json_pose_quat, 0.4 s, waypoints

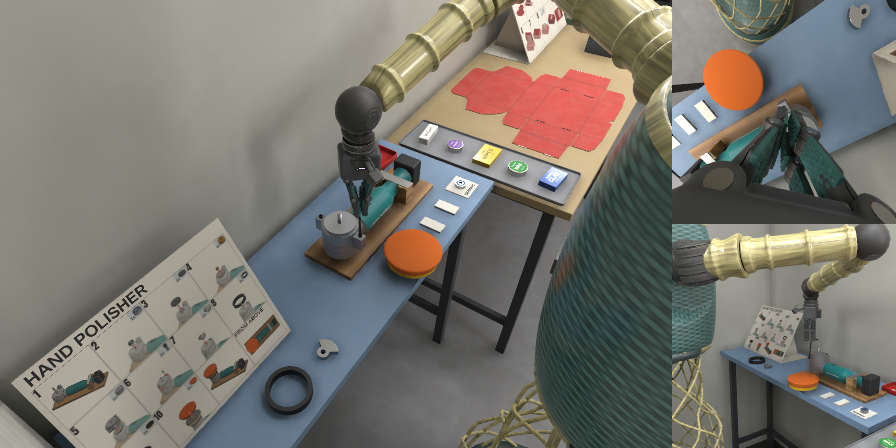R 616 -124 198, 0 0 -100, 74 68 0, 4. Base. Camera 162 527 929, 44 -55 -71, -80 -59 -4
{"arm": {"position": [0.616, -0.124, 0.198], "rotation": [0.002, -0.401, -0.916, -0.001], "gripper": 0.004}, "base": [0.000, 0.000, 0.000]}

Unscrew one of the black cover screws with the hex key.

{"arm": {"position": [0.617, -0.125, 0.198], "rotation": [0.000, -0.075, -0.997, -0.001], "gripper": 0.000}, "base": [0.000, 0.000, -0.001]}
